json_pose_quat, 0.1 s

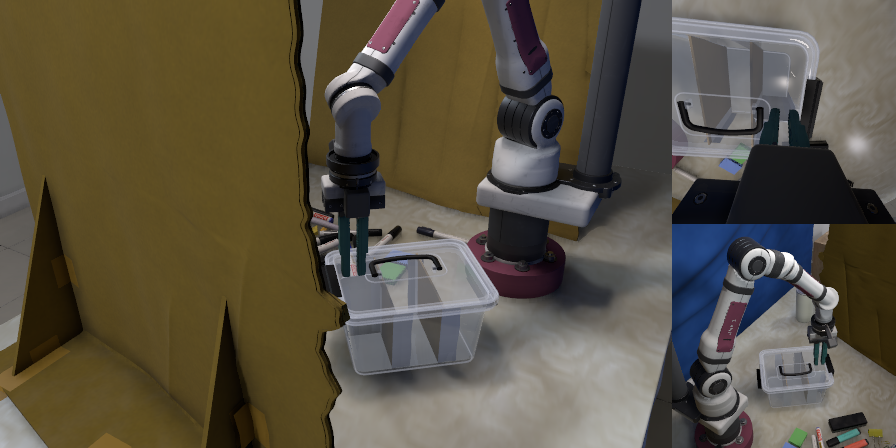R 318 -142 142, 1 -1 -100, 64 -77 2, 10. Camera 978 260 620, -74 -48 -47, -53 85 -3
{"arm": {"position": [0.318, -0.142, 0.142], "rotation": [0.009, 0.940, 0.341, 0.003], "gripper": 0.010}}

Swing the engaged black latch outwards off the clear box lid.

{"arm": {"position": [0.317, -0.142, 0.131], "rotation": [0.013, 0.940, 0.341, 0.004], "gripper": 0.013}}
